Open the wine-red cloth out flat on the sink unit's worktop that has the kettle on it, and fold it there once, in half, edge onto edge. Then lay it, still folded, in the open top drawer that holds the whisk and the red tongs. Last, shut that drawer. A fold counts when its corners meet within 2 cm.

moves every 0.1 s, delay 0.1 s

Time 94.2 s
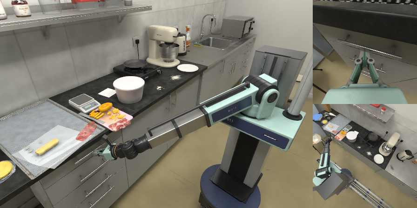C533 R416701430411537526527500596000e489671422

R546500463500500500540
R549500461500500500540
R547500463500500500540
R539500469500500500540
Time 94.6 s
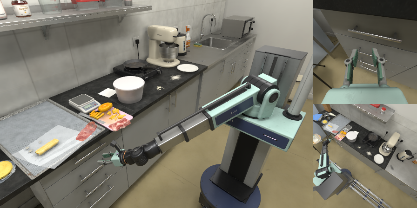C533 R432701417411537526527499596048e506671410

R530500476500500500540
R518500485
hold
hold
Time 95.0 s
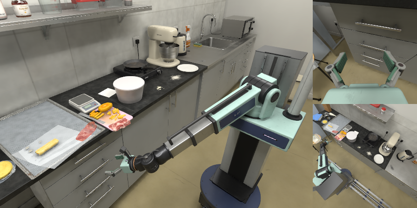C533 R442701410411537525527499596096e513671406

hold
hold
hold
hold
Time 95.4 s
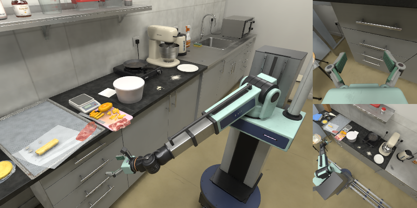C533 R442701409411537525527499596096e514671405

hold
hold
hold
hold
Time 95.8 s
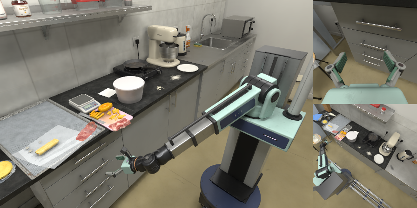C533 R442701410411537525527499596096e514670405

hold
hold
hold
hold
